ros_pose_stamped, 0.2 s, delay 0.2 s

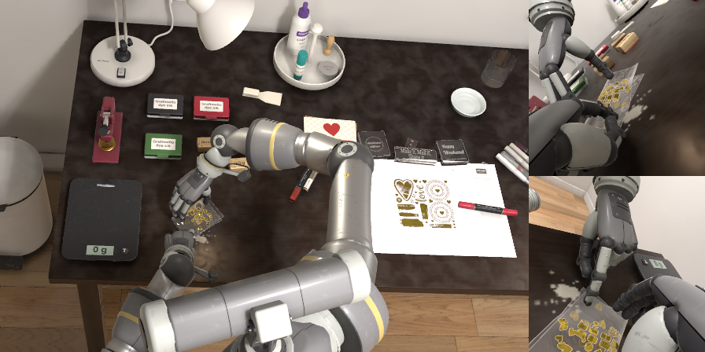R 620 -293 790, -3 1 -100, 9 100 1, 61, tips 13 2 105, 18 76 106, 3 76 105, -11 77 102, -23 78 91. L 560 -211 757, 12 -14 -98, -66 73 -18, 0, tips 27 -66 79, 24 -93 102, 4 -34 54, -8 -32 50, -18 -32 46. Camera -20 426 2360, 31 -48 -82, -72 -68 12
right_pose: {position: {x: 0.6201, y: -0.2935, z: 0.7903}, orientation: {x: -0.042, y: -0.999, z: -0.006, w: 0.015}}
right_gripper: {position: 0.0615}
right_thumb: {thumb_x: 0.0127, thumb_y: 0.0022, thumb_z: 0.1047}
right_index: {index_x: 0.0178, index_y: 0.0763, index_z: 0.1057}
right_middle: {middle_x: 0.0033, middle_y: 0.0764, middle_z: 0.1053}
right_ring: {ring_x: -0.0109, ring_y: 0.0769, ring_z: 0.1022}
right_little: {little_x: -0.0234, little_y: 0.0784, little_z: 0.0905}
left_pose: {position: {x: 0.5600, y: -0.2110, z: 0.7573}, orientation: {x: -0.358, y: 0.929, z: -0.087, w: 0.030}}
left_gripper: {position: 0.0000}
left_thumb: {thumb_x: 0.0274, thumb_y: -0.0659, thumb_z: 0.0793}
left_index: {index_x: 0.0244, index_y: -0.0931, index_z: 0.1016}
left_middle: {middle_x: 0.0044, middle_y: -0.0337, middle_z: 0.0538}
left_ring: {ring_x: -0.0084, ring_y: -0.0319, ring_z: 0.0496}
left_little: {little_x: -0.0184, little_y: -0.0317, little_z: 0.0456}

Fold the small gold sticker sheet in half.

right_pose: {position: {x: 0.6200, y: -0.2934, z: 0.7882}, orientation: {x: -0.043, y: -0.999, z: -0.006, w: 0.015}}
right_gripper: {position: 0.0618}
right_thumb: {thumb_x: 0.0121, thumb_y: 0.0029, thumb_z: 0.1047}
right_index: {index_x: 0.0177, index_y: 0.0765, index_z: 0.1057}
right_middle: {middle_x: 0.0033, middle_y: 0.0766, middle_z: 0.1053}
right_ring: {ring_x: -0.0109, ring_y: 0.0771, ring_z: 0.1022}
right_little: {little_x: -0.0233, little_y: 0.0786, little_z: 0.0905}
left_pose: {position: {x: 0.5600, y: -0.2102, z: 0.7541}, orientation: {x: -0.359, y: 0.929, z: -0.082, w: 0.029}}
left_thumb: {thumb_x: 0.0274, thumb_y: -0.0658, thumb_z: 0.0792}
left_index: {index_x: 0.0233, index_y: -0.0898, index_z: 0.1022}
left_middle: {middle_x: 0.0044, middle_y: -0.0342, middle_z: 0.0535}
left_ring: {ring_x: -0.0084, ring_y: -0.0320, ring_z: 0.0494}
left_little: {little_x: -0.0185, little_y: -0.0311, little_z: 0.0462}
